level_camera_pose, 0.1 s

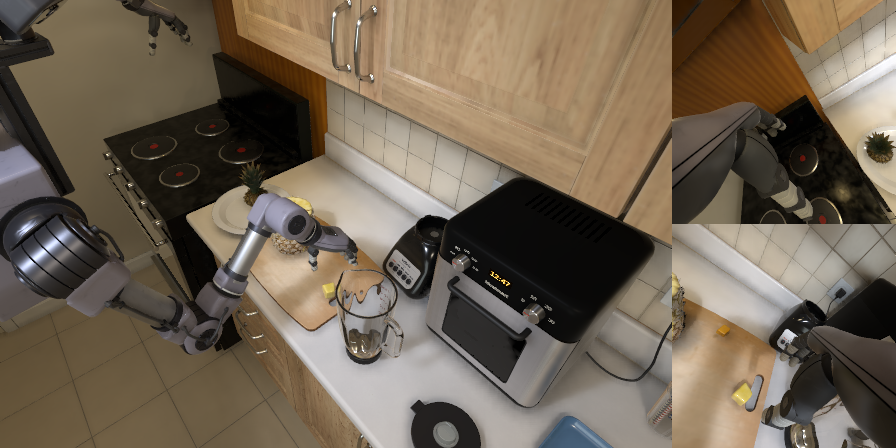R -30 761 725, -1 100 0, 87 1 50, 71, tips 15 4 125, 24 90 126, 5 91 125, -15 91 122, -37 90 109. L -505 410 1281, 0 100 0, -69 0 -72, 96, tips 15 12 123, 26 -105 124, 5 -106 125, -16 -106 122, -40 -102 103. Base. Camera 1841, -1 66 75, 100 2 0
R493690431499600500587501550071t500500500i500500500m500500500r500500500l500500500 L374603570500600500431500428096t500500500i500500500m500500500r500500500l500500500 B500500500

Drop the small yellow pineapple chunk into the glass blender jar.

R492698434500600500593500535071t500500499i500499500l500500499
